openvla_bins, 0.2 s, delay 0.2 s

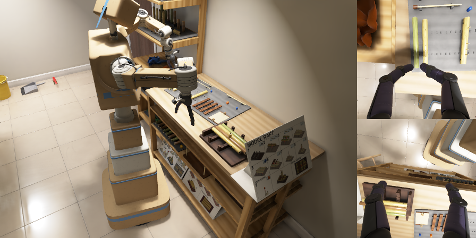R 31 -11 1354, -3 83 56, -61 -46 64, 126, tips 0 -74 146, 0 74 147. L -41 -388 1893, 19 68 71, 62 48 -62, 13, tips 0 16 144, 0 -14 144. Base. Camera 1010, 1 -80 -60

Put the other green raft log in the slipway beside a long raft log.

128 128 128 128 128 128 255 128 128 128 128 128 128 127 145 141 128 129 127 50 128 134 130 128 119 131 128 128 128
